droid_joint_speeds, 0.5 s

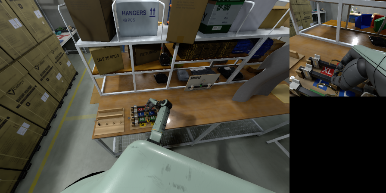R joints 91 27 68 42 -75 -25, 240 -602 101, 43 24 -87, 49 -87 0, 1, tips 21 40 149, 22 67 150, 8 54 76, -14 52 67. Torso joints 821. Base. Head -69 49. Camera 58 -72 911, 24 -62 -75, -93 -36 0

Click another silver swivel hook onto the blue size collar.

[0.00, 0.00, 0.00, 0.00, 0.00, 0.00, 0.93, 0.000, -0.014, 0.001, -0.002, 0.012, 0.000, 0.000, 0.000, 0.000, 0.000, 0.000, 0.002, 0.000, 0.000, 0.000, 0.000, 0.00, 0.00]
